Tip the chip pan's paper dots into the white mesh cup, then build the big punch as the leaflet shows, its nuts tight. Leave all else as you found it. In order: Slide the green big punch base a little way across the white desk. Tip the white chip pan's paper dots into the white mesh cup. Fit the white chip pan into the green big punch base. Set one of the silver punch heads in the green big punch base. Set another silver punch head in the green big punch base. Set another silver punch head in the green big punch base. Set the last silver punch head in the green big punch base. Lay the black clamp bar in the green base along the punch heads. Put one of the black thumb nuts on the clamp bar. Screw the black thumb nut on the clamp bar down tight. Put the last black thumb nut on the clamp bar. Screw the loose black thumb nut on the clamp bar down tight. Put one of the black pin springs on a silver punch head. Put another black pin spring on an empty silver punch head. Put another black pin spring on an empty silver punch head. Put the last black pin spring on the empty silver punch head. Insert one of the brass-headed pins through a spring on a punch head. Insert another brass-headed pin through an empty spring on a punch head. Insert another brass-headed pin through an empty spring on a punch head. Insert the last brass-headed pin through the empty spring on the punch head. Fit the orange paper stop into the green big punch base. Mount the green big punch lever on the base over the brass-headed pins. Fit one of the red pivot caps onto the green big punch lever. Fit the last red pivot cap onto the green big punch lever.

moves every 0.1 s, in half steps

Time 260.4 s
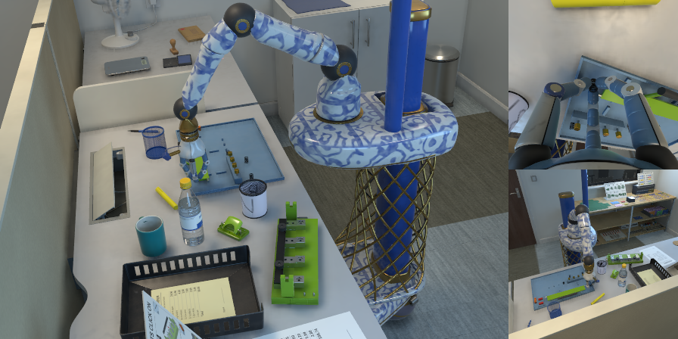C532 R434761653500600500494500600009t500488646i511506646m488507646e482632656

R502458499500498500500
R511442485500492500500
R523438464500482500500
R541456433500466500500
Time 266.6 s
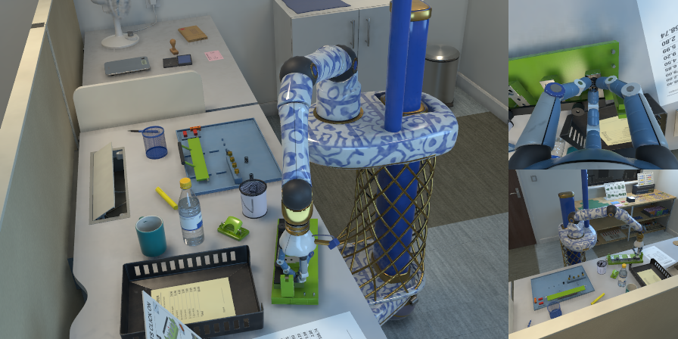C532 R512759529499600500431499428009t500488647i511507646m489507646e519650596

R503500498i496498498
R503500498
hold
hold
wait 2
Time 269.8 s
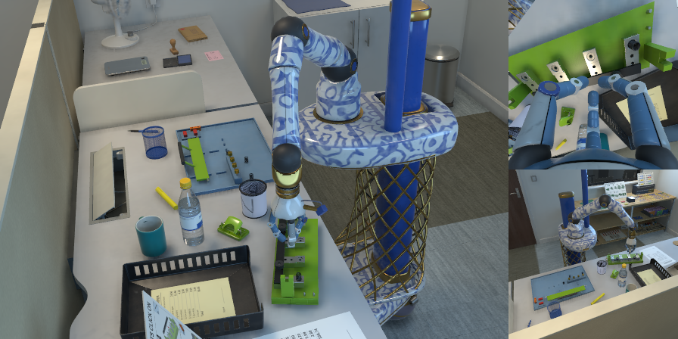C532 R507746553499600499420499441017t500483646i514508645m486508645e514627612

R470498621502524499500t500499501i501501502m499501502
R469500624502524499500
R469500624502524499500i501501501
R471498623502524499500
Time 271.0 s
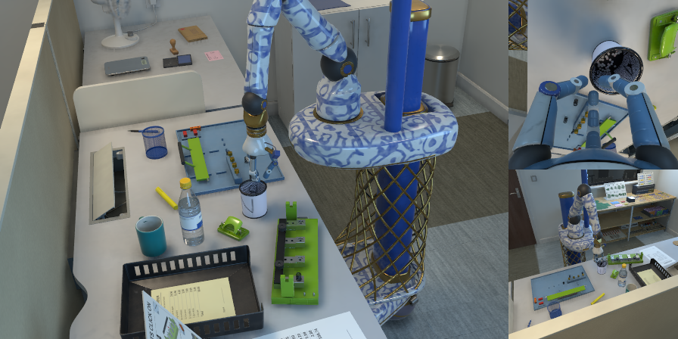C532 R487746632500600500401500490019t500482647i515509647m485509647e507607651

R471502620502524499500
R476510609502522499500
R477522594501518502500
R481540573501514502500
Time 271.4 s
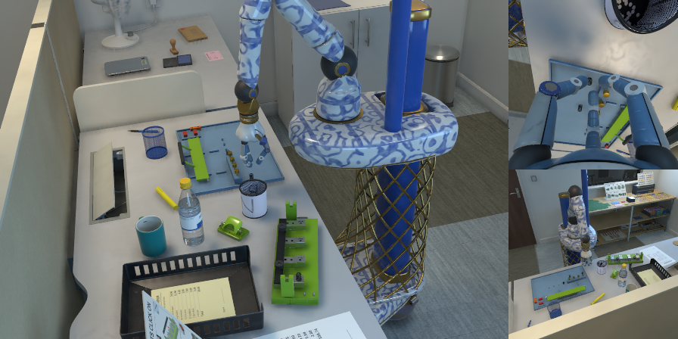C532 R482749655500600499400500505019t500482647i515509647m485509647e502608665

R487550554502510499500
R490544534502506499500
R494530519501504502500
R499516508
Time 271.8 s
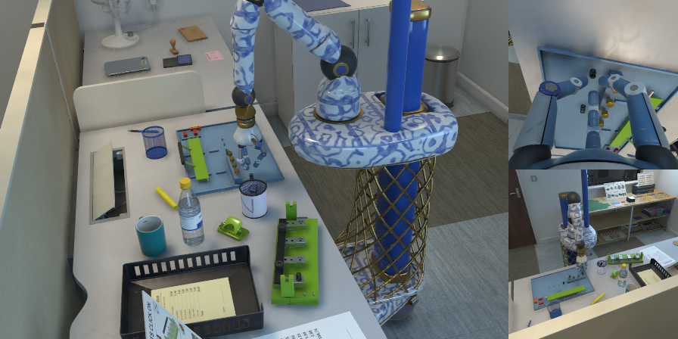C532 R479758663500600500401500511019t500482647i515509647m485509647e494615668

hold
hold
hold
hold
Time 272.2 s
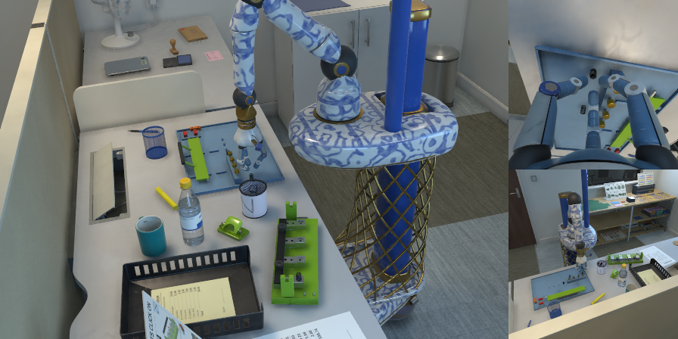C532 R480759664500600500401500511019t500482647i515509647m485509647e493616667

R499510498
R500522497
R500536497
R500540497
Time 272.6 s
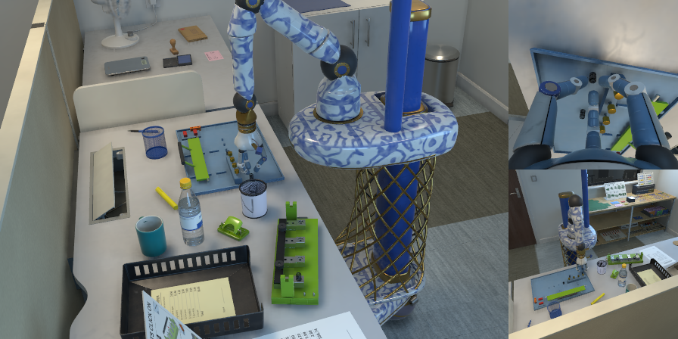C532 R480763663500600500401500511019t500482647i515509647m485509647e490619665

R500532500
R500520500
hold
R500502500
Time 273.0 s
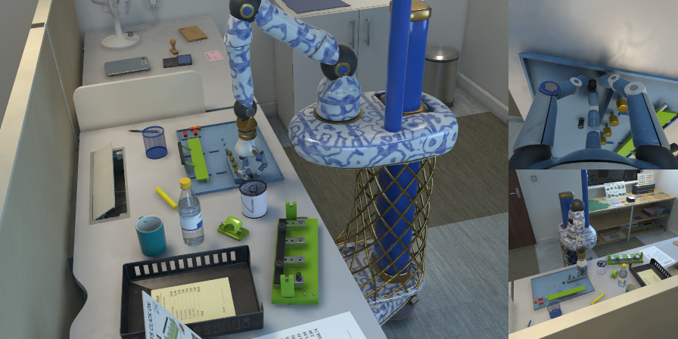C532 R480768663500600500401500511019t500482647i515509647m485509647e486624663

hold
hold
Rt500503500i498498500m503498500
Rt500505500i496497500m505497500
Rt500505500m505497500
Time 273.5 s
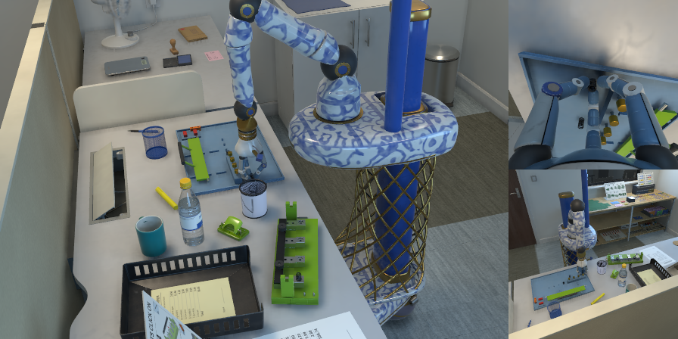C532 R480768663500600500401500511013t500486647i513507647m488508647e486624663

Rt500505500i496498500m505497499
Rt500501500m501499499
Rt500504498i495498498m505497497
Rt500505497i494497496m507496496
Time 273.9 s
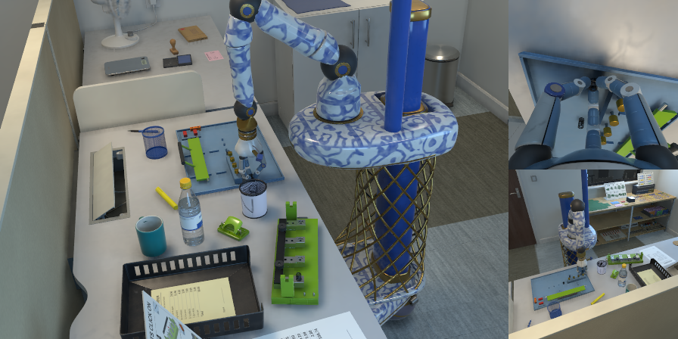C532 R480768663500600500401500511010t500487647i511507647m489507647e486624663

hold
hold
Rt500504498
hold
hold
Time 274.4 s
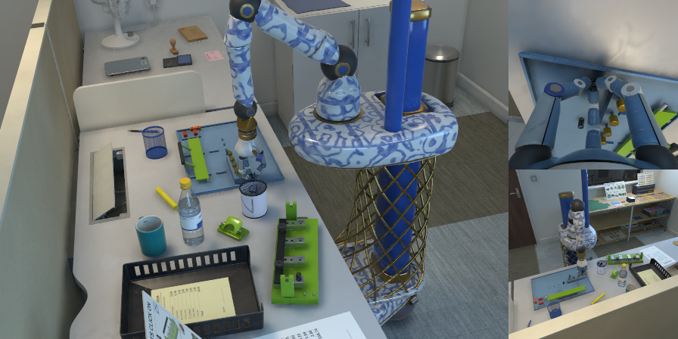C532 R480768663500600500401500511009t500488647i511507646m489507647e486624663

R500488500
R500476500
R500466500
R500464500
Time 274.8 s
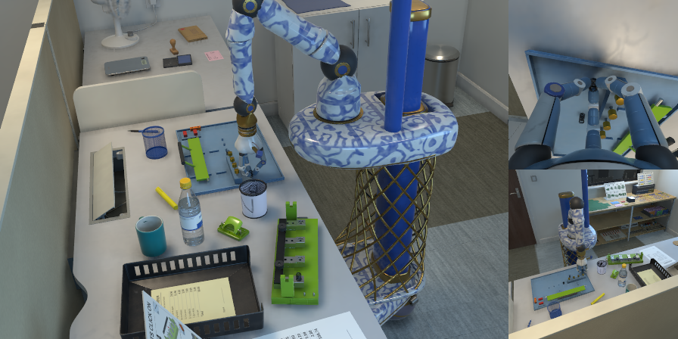C532 R480764663500600500401500511009t500488647i511507646m489507647e489620664

R500476500
hold
R500498500
hold
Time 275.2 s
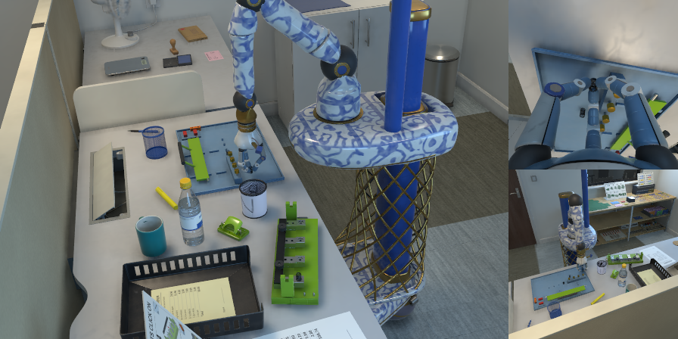C532 R480761663500600500401500511009t500488647i511507646m489507647e492617665

hold
hold
R501484494500498500500i496497498
R505462486500496500500
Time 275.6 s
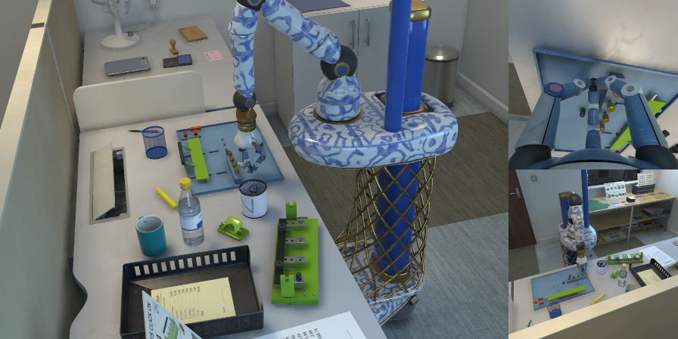C532 R480760663500600500401500511009t500488647i511507646m489507647e493616666

R510434476500494500500e555448514
R510416463500490500500
R516422447500484500500
R522442425499478498500
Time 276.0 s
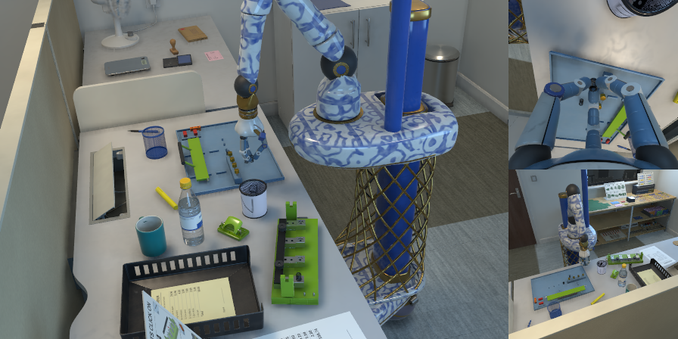C532 R482744655499600500400499503009t500487647i512506646m489507647e507604667

R528470406500472497500
R532490390500468497500
R533498382499466498500
R534500384499466498500
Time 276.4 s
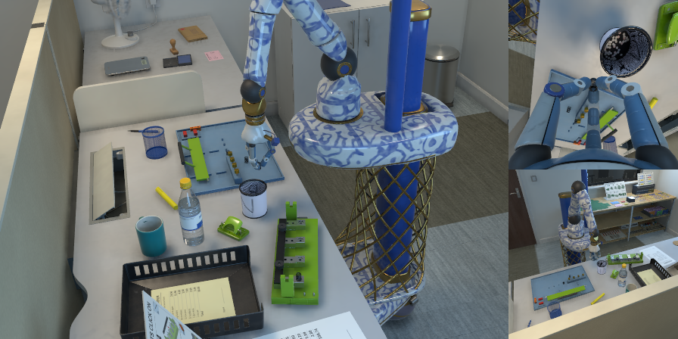C532 R489740633500600501402500481009t500487647i512506646m489507647e511603656

R536500382498466501500m505495497
R534500381498466501500
R534500384499466498500e497520448
R535500385499466498500e493524450
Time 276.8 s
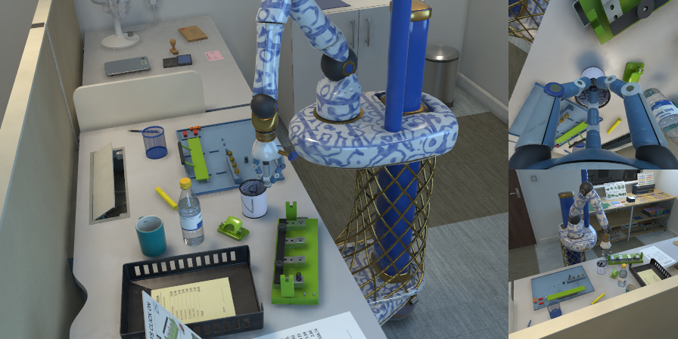C532 R496740607500600501410500457009t500487647i512506646m489506647e512606643

R534500384497466500500e496526446
R534500381497466500500e498530442
R536500382498466501500e498534442
R534500384498466501500e499538441
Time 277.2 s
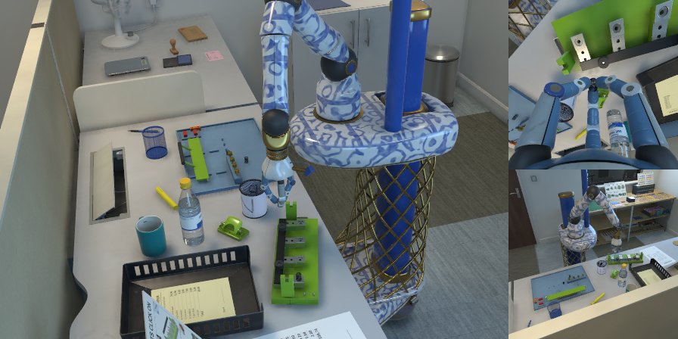C532 R504740582500600501423500436009t500487647i512506646m489506647e511612631

R536500382497466500500
R534504386499466498500
R528518403498470501500
R524536421498476501500
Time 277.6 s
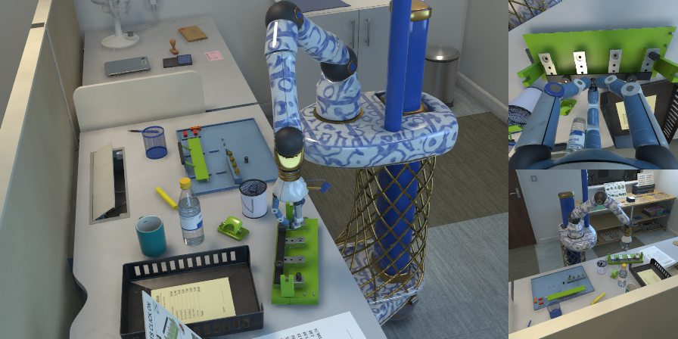C532 R511742559500600501441501419009t500487647i512506646m489506647e512623617

R516552441497484500500
R511560457497488500500
R507550475498492501500m506497497
R504534485498496501500
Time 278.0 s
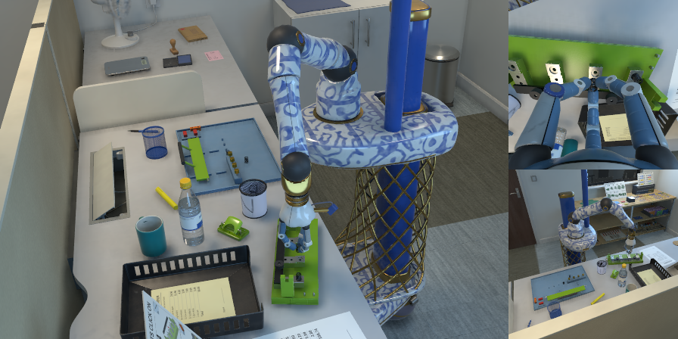C532 R514753549500600501450501414009t500487647i512506646m489506647e512634608

R501516494
R500506500
hold
hold
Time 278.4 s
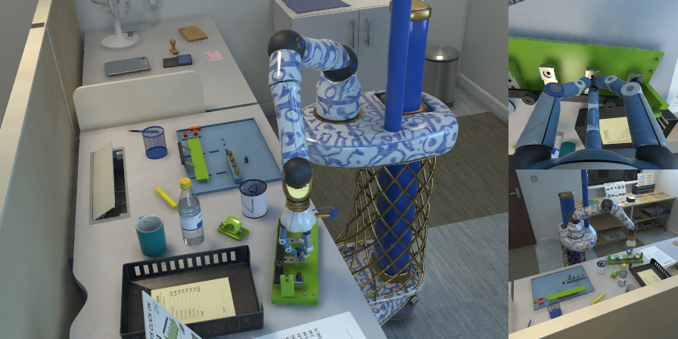C532 R514755548500600500450500413009t500487647i512506646m489507647e512636607

hold
hold
hold
R501502502500500510500
R504506502499500523500
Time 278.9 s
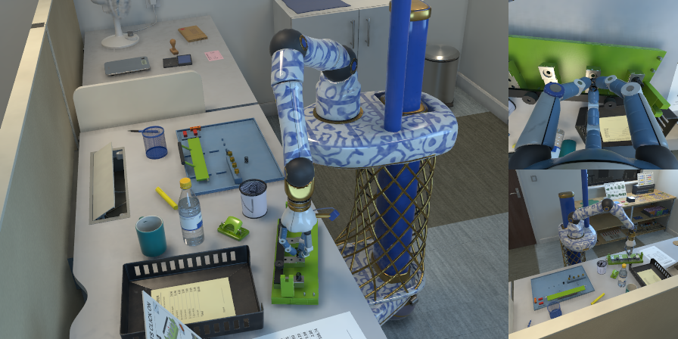C532 R514755548495600500450498413009t500487647i512506646m489507647e513635606

R506506501500498527500
R506506501500498524500
R503506500499500516500
R501506502
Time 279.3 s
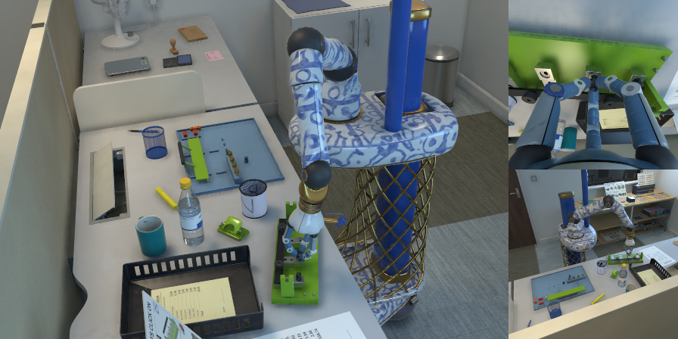C532 R515757548481598500451490413009t500487647i512506646m489507647e524633602

R498504501
R500504500
R504504499
Rt500505498i495499498
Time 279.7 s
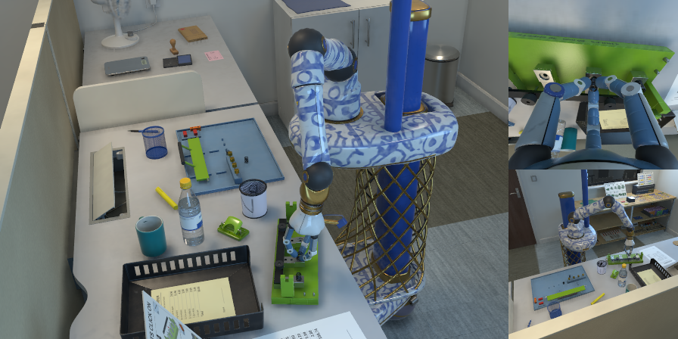C532 R515758548481598500451490413009t500487647i512506646m489507647e525634601

R503500500500500497500
R501500502500500490500
R497502502500500480500
R491502501501500474500
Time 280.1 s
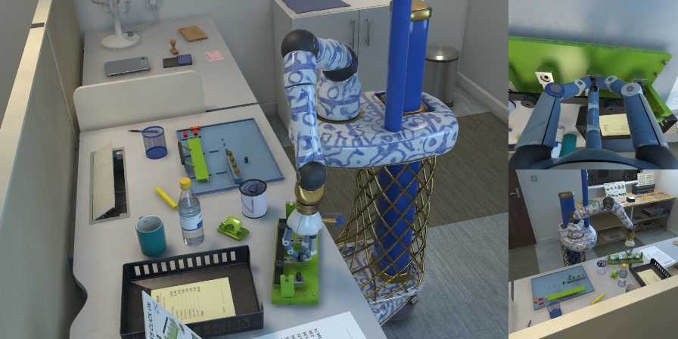C532 R515758548490600500451495413009t500488646i511507646m489507647e520635602

R490502500501500477500
R494502499498500484500
hold
hold
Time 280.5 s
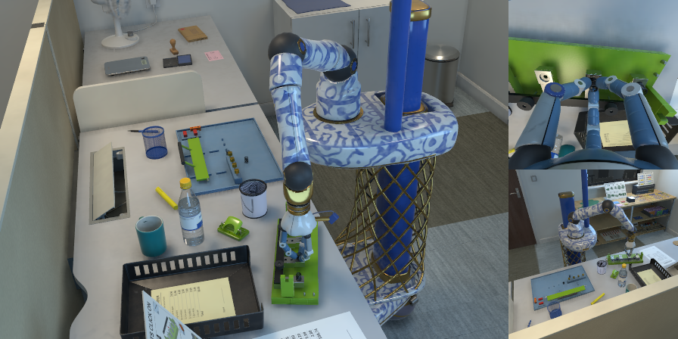C532 R514758548500600500450499413009t500488646i511507646m489507647e512638606

hold
hold
hold
R498502501
hold
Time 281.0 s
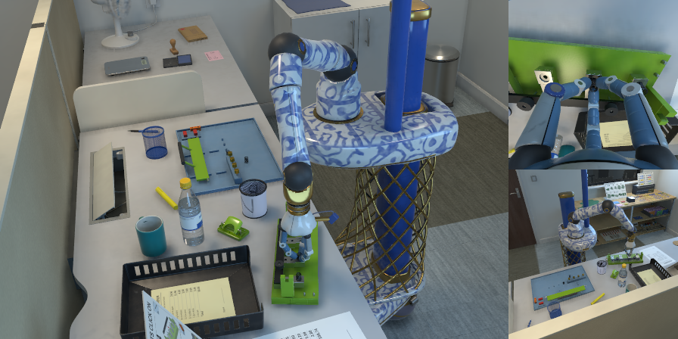C532 R514759548500600499450499413009t500488646i511507646m489507647e512638606

hold
Rt500503498i496498498m504497498
Rt500501499i499499499m501499499
Rt500499500i501500500m499500500
Rt500499500i501501500m499501500
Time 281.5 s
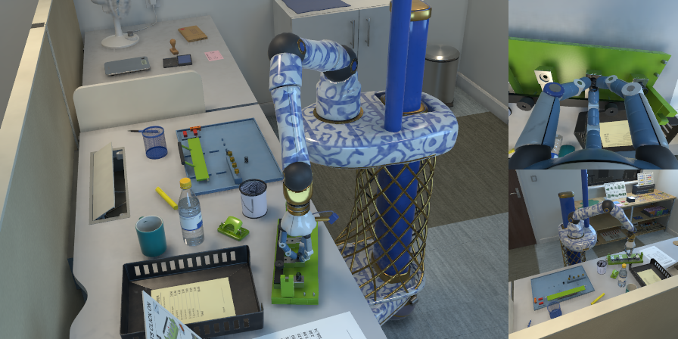C532 R514759548500600499450499413011t500487646i512507646m489507647e512638606

Rt500498500i501501500m498501500
Rt500497500i502502500m498501500
Rt500494500i505503500m495503500
Rt500494500i505503500m494503500
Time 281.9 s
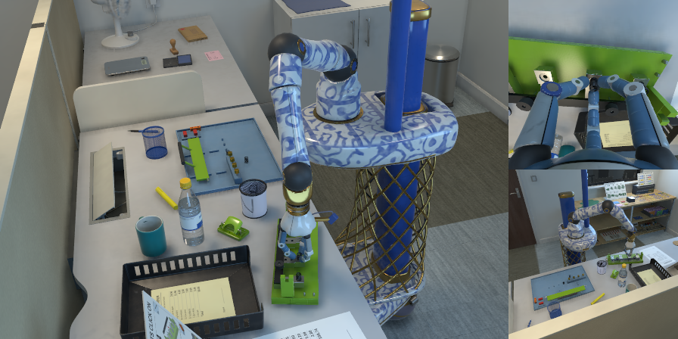C532 R514759548500600500450499413017t500483646i515509646m486509647e512638606

hold
hold
Rt500499500
R500494500
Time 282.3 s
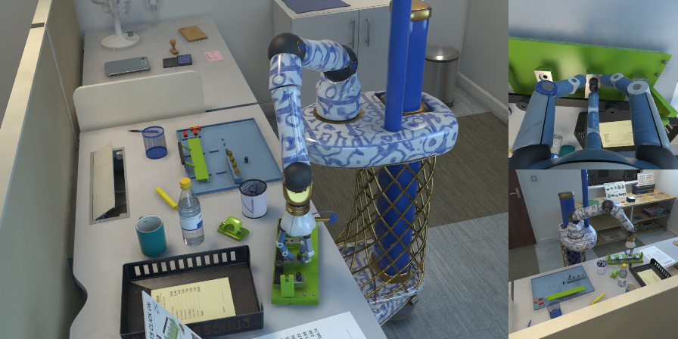C532 R514759548500600500450499413026t500479646i518511646m482511647e512638606

R500488500
R500478500
R500472500
R500480500
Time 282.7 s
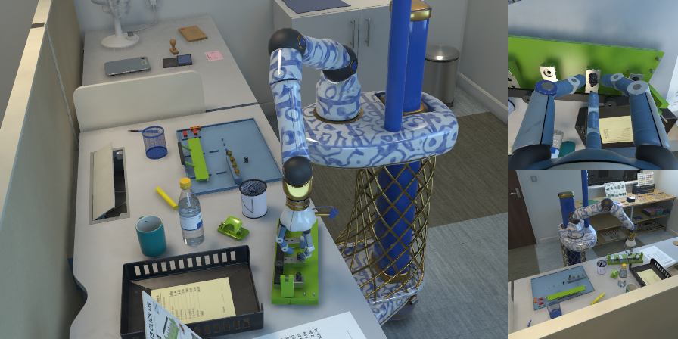C532 R514754548499600499450499413026t500479646i518511646m481511647e512635607

hold
hold
R497486510502502499500m501499500e492490513
R495470524500504500500t500503499i496497499m505497498e490474524
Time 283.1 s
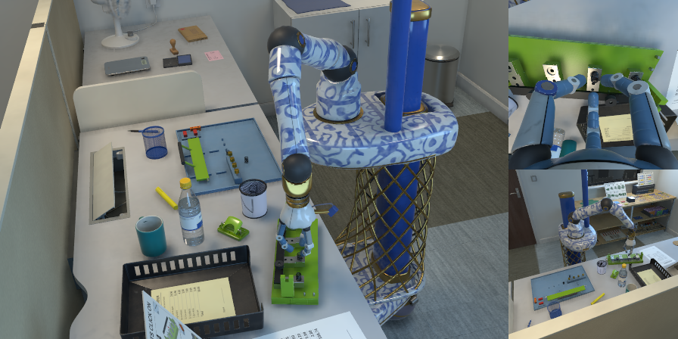C532 R514752550500600500449500414026t500479646i518511646m482511647e512634608

R489452545500508500500t500502500i499499500m502499500
R483448565500512500500i498499499m502499499
R476460586502518499500t500503499i496498498m504497498
R472480604502522499500t500501500i500500501m500499500
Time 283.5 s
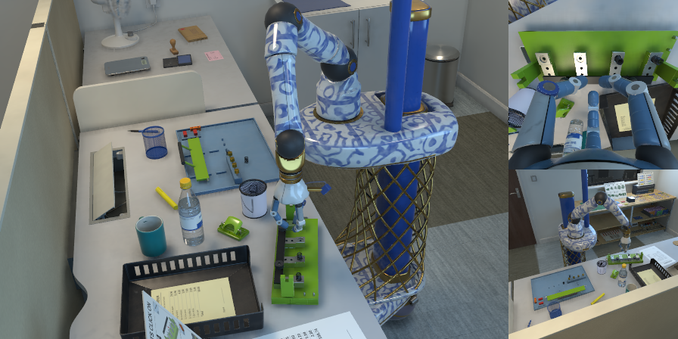C532 R510743565500600499441499419018t500482646i515509645m486508645e511622619

R468492615502522499500t500503499i497498499m504498499
R467498618502522499500i497498499
R466498619502524499500t500499500i500500501m499501500
R467498621502524499500t500502499i497498499m502499499
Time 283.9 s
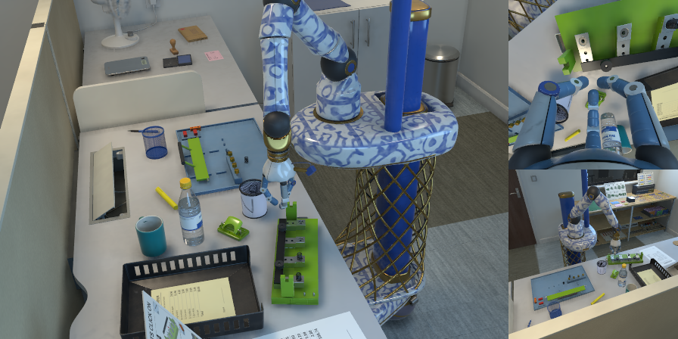C532 R502742590500600499428499431016t500483645i514508646m487508645e510612632

R467500618502524499500t500499501i501501501m499500501
R463500616503524500500t500502499i497498498m503498499
R460500615503524500500t500498502i503502502m497502502
R460500611502522499500t500499501
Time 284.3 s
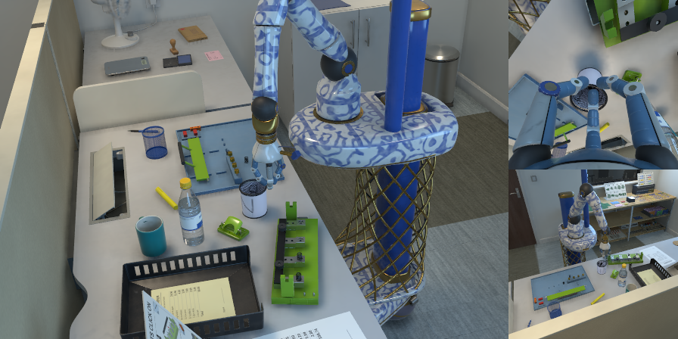C532 R495743614500600499417499444015t500483646i513508646m487507646e510607644

R458500609502522499500
R457500608500522500500e486492569
R457500608501522502500e487496571
R458498609503522500500e491496569
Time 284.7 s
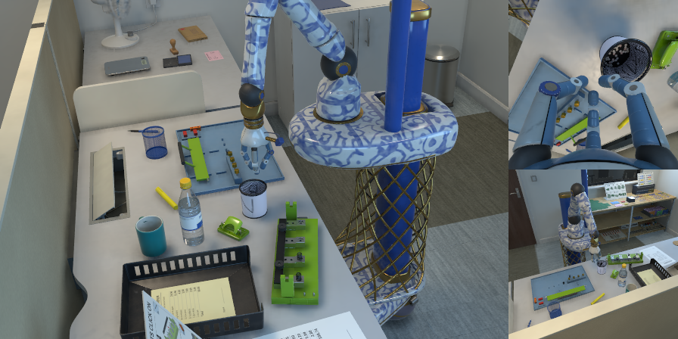C532 R485743638500600499409499458019t500482647i515509647m485509647e507605659

R463498609502522499500e496498565
R468500610500524500500e499498567
R476500614501524502500
R482500615503522500500
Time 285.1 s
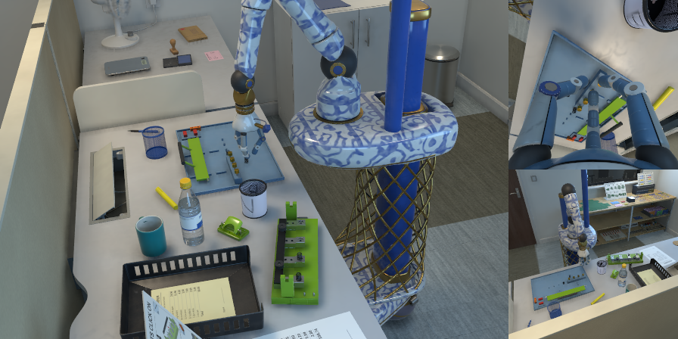C532 R479743662500600499403500474019t500482647i515509647m485509647e507605675

R485500612502522499500
R487506608500520500500
R491520593501518502500
R491538573503514500500
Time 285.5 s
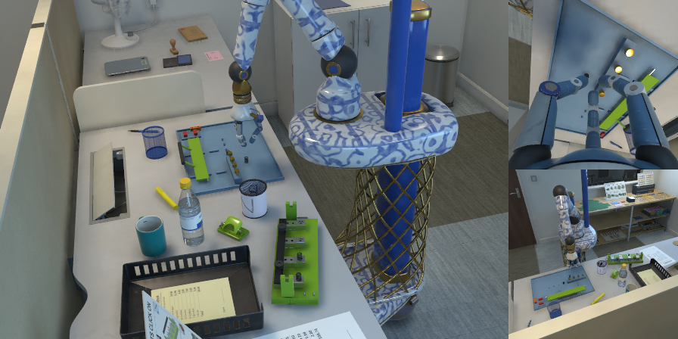C532 R477746683500600499401500488019t500482647i515509647m485509647e507607688

R490554554502512499500
R491562539500508500500
R493550525501504502500
R495534514
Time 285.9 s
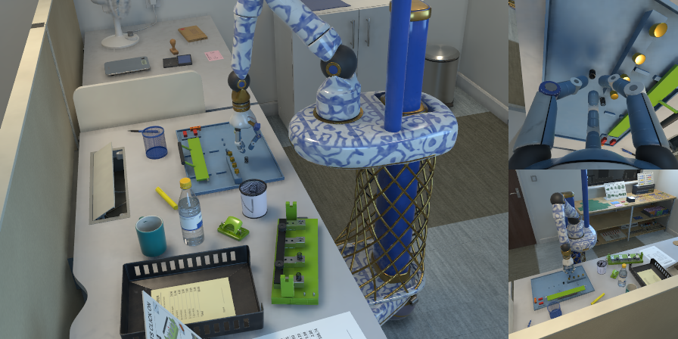C532 R475757691500600499400500493019t500482647i515509647m485509647e498616694

R498514507501502502500
hold
R500500500
hold
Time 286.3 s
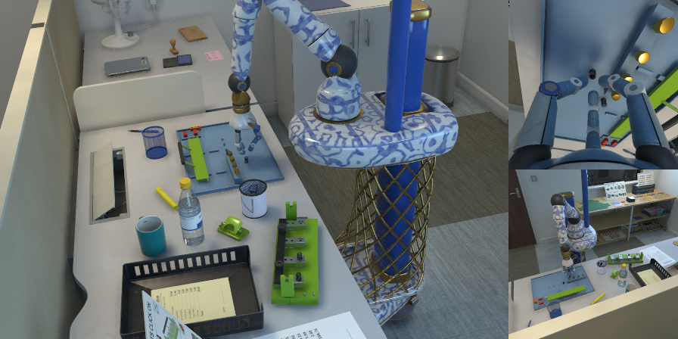C532 R475758692500600500400500494019t500482647i515509647m485509647e497617693

hold
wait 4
R502498499
hold
hold
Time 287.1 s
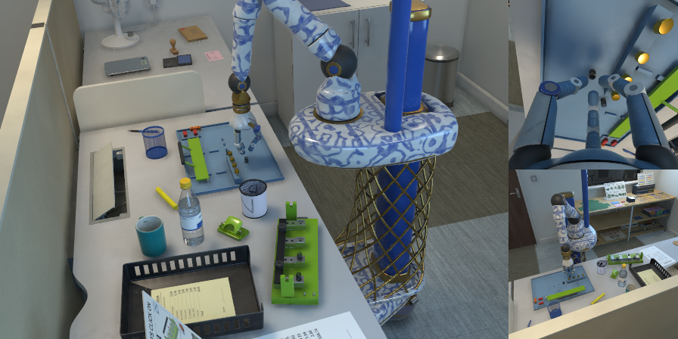C532 R475758691500600500400500494019t500482647i515509647m485509647e497617693

hold
R500512500
R502524499502500499500
R502536499
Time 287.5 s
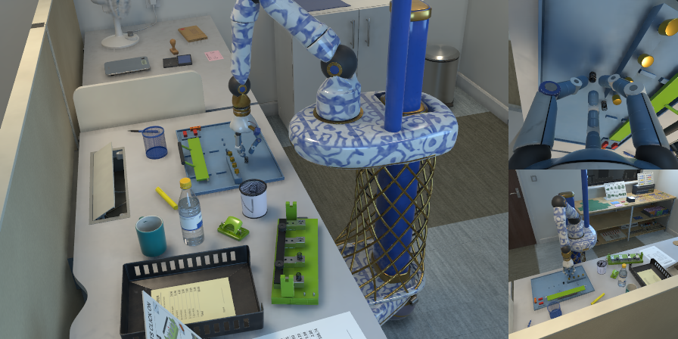C532 R475762691500600500400500494019t500482647i515509647m485509647e494619692

R500540500
R501532502
R500520500
R500508500
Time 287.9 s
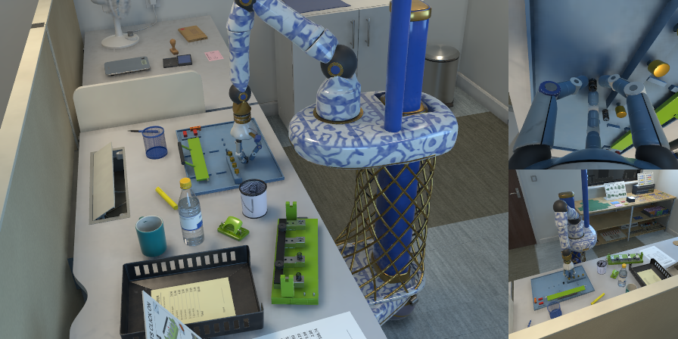C532 R475768691500600500400500494019t500482647i515509647m485509647e489625690

hold
hold
Rt500503500i497498500m502498500
Rt500505500i495497500m504497500
Rt500505500m505497500
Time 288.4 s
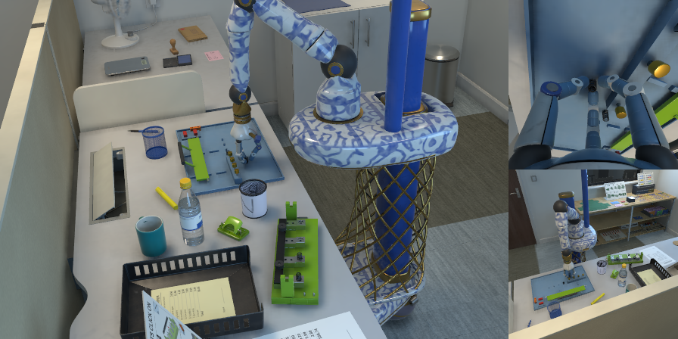C532 R475768691500600500400500494014t500485647i513508647m486508647e489625690

Rt500505500i495497500m505497500
Rt500501500i498499499m501499499
Rt500503498i494497497m505497497
Rt500504497i493496496m507496496
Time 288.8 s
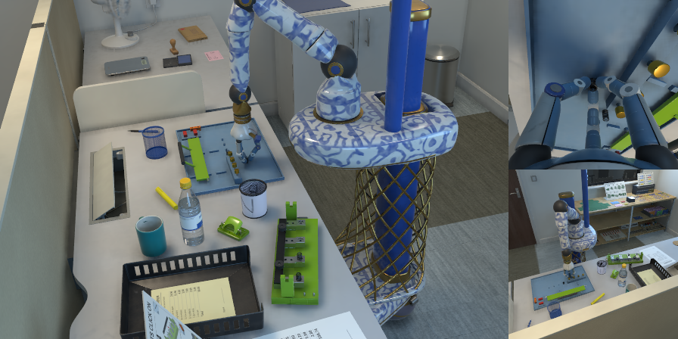C532 R475768691500600500400500494010t500487647i511507647m488507647e489625690

Ri494496496
Rm506497497
Ri495497497
hold
